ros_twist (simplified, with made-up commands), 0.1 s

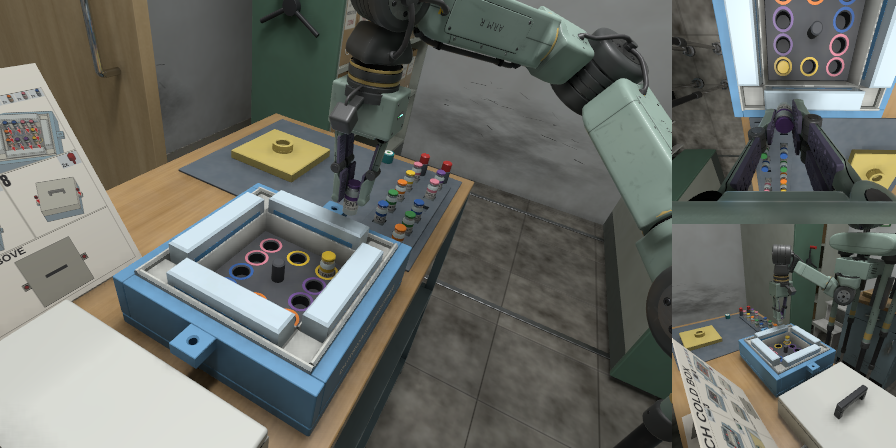R 663 -11 969, 0 -1 -100, 100 0 0, 20. Base. Camera 488 452 1260, 31 -75 -58, -87 -47 13

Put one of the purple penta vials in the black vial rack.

twist: {linear: {x: -0.004, y: 0.236, z: -0.086}, angular: {x: 0.00, y: 0.00, z: 0.00}}
gripper: {position: 0.014}
cmd_vel: {linear: {x: 0.000, y: 0.000}, angular: {z: 0.00}}
